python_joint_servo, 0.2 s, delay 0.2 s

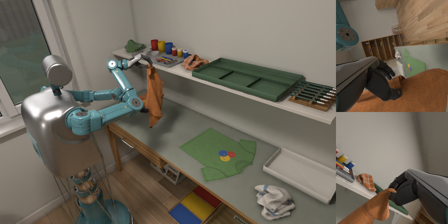R joints 81 2 -48 98 -28 -111 45, 579 -120 1383, 68 -40 -62, 53 -31 79, 0, tips 13 46 121, 22 57 125, 3 57 124. L joints 61 22 -67 100 55 -35 -60, 521 -83 1082, 77 -36 -53, 38 92 -8, 40, tips 15 -19 124, 21 -75 125, 4 -74 125. Torso joints 388. Base. Camera -234 -1224 1875, 55 65 -52, 73 -68 -9
right.servo_j([1.420, 0.040, -0.846, 1.709, -0.496, -1.939, 0.788])
right.gripper.move(0.000)
right.move_thumb(0.013, 0.046, 0.121)
right.move_index(0.022, 0.057, 0.125)
right.move_middle(0.003, 0.057, 0.124)
left.servo_j([1.072, 0.380, -1.175, 1.745, 0.968, -0.613, -1.046])
left.gripper.move(0.040)
left.move_thumb(0.015, -0.019, 0.124)
left.move_index(0.021, -0.075, 0.125)
left.move_middle(0.004, -0.074, 0.125)
torso.move(0.388)
base.move(0.000, 0.000, 0.000)

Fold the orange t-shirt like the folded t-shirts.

right.move_thumb(0.020, 0.076, 0.103)
right.move_index(0.019, 0.031, 0.112)
right.move_middle(0.004, 0.045, 0.118)
left.servo_j([1.075, 0.372, -1.179, 1.726, 0.976, -0.606, -1.058])
left.gripper.move(0.039)
left.move_thumb(0.015, -0.021, 0.124)
left.move_index(0.021, -0.073, 0.125)
left.move_middle(0.004, -0.073, 0.125)
